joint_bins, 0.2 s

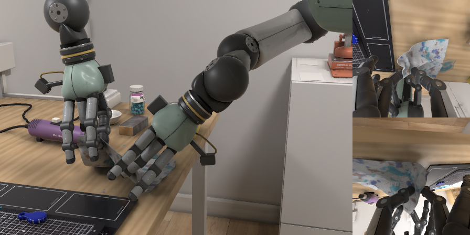R joints 54 -15 -107 91 -23 -58 9, 286 357 44, 36 63 -69, -82 56 8, 0, tips 0 -1 140, 23 103 129, 0 13 148, -23 103 129. L joints 99 80 -116 119 -76 5 -97, 344 388 86, -15 -15 -98, 70 -71 0, 0, tips 0 8 146, 23 -77 145, 0 -7 148, -23 -78 145. Torso joints 709. Camera -371 639 366, 82 -48 -31, -50 -86 -1

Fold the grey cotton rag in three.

128 128 128 128 128 129 128 0 128 128 128 128 128 128 128 128 128 128 128 128 128 128 128 128 128 128 128 0 128 128 128 128 128 128 128 128 128 128 128 128 128
